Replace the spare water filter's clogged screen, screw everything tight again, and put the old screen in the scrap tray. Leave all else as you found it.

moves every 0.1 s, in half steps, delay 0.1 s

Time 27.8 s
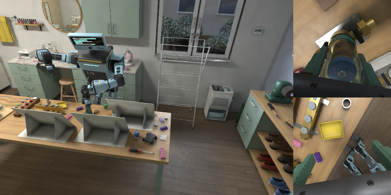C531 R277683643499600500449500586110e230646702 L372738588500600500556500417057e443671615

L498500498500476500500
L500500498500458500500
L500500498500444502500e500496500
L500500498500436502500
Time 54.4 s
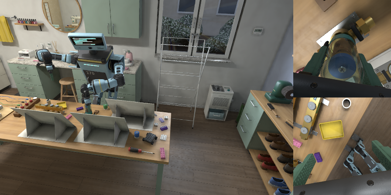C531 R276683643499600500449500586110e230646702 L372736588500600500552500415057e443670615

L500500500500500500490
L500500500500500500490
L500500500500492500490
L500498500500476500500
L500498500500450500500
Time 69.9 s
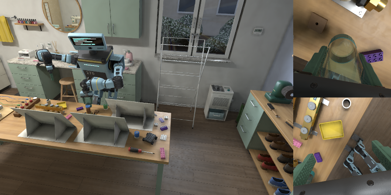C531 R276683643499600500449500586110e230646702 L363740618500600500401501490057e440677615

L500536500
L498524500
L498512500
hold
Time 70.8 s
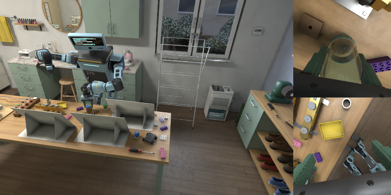C531 R276683643499600500449500586110e230646702 L363750618501600501401501490057e439683616

L500510500
L500506500
L500506502
hold
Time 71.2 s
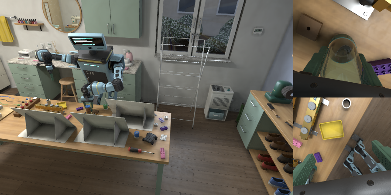C531 R276683643499600500449500586110e230646702 L363752617500600500401500490057e439684616

hold
L502500500
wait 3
L500500500500500500521
hold
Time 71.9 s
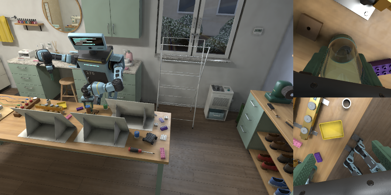C531 R276683643499600500449500586110e230646702 L363752618500600500401500490057e439684616

hold
hold
L500488498e500486498
L500468498
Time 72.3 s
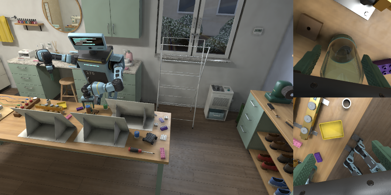C531 R276683643499600500449500586110e230646702 L363752618500600501401500490078e439684616

L498444498
L500430500
L500418498500502502503
L501412496501504504500
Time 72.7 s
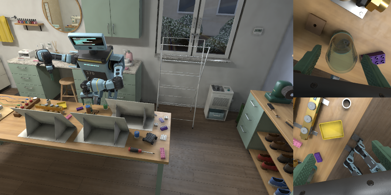C531 R276683643499600500449500586110e230646702 L363739617500600500401500490078e440678615

L500410492500508508495e516452497
L500412490500514512500
L501412485499516515492
L501412484499518516500
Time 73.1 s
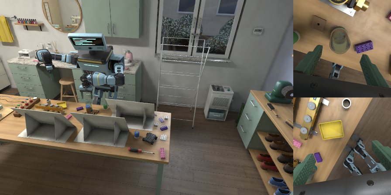C531 R276683643499600500449500586110e230646702 L363717615491600500400491499071e445667615

L502422481502518518500
L502430481502520522500
L503444483503522524497e537490511
L505456483503522524507
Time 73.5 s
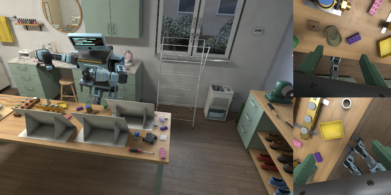C531 R276683643499600500449500586110e230646702 L364704612478598503403478512068e450664616

L505464483503522524500
L503468485503524524500
L503464485503524526497
L507464484505524525507
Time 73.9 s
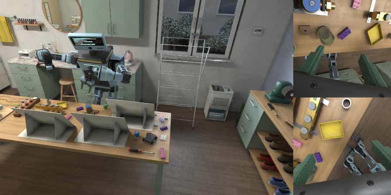C531 R276683643499600500449500586110e230646702 L365694608460591512414459529065e459666619

L507464484505524525500
L505464485503524526500
L505464485503522524497
L505464487503522524507
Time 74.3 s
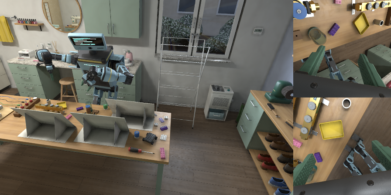C531 R276683643499600500449500586110e230646702 L366686604447582523430443542063e462669620

L506464489503524524500
L508464488505524525500
L507464486505524525497
L507464486503524524500
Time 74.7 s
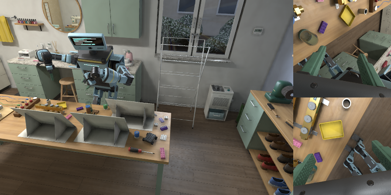C531 R276683643499600500449500586110e230646702 L368678602438570535450430551059e461672620

L510464488503524524500e489502496
L510462488503524526500
L508464488503522524500
L506470489504520520500
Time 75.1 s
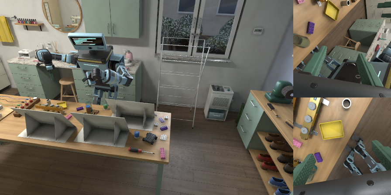C531 R276683643499600500449500586110e230646702 L370670599433557548473422556059e458673619

L506474491503514516497
L505482493502510512500
L503490495501506506500
L500496498500504502500
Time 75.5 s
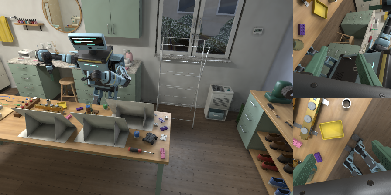C531 R276683643499600500449500586110e230646702 L371666597433550554485419556056e455673618

hold
hold
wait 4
B499503500
B498506500
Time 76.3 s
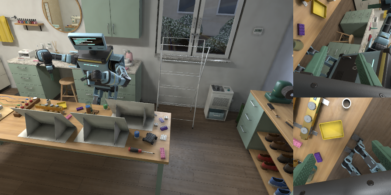C531 R276683643499600500449500586110e230646702 L370666597433550555486419556056e454673618

L504500501 B496509500
B495513500
B494516500
B493518499
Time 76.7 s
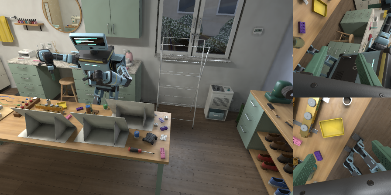C531 R280683644499600500449500586110e234646703 L374666598433550555485419556056e458673618

B492521499
L500500500 B491524499
B490527500
B489528500
